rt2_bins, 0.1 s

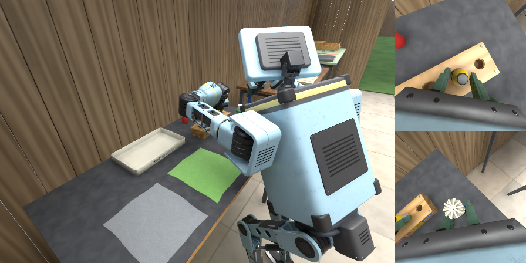R 604 -242 169, 57 -4 -82, -9 -100 -2, 23. L 635 3 83, 45 -13 -88, -28 -96 1, 46. Base. Camera -367 672 646, 76 -40 -51, -48 -88 -3

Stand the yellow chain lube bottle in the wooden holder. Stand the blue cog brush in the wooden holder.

0 131 137 130 128 128 129 223 124 132 139 128 128 129 81 128 128 128
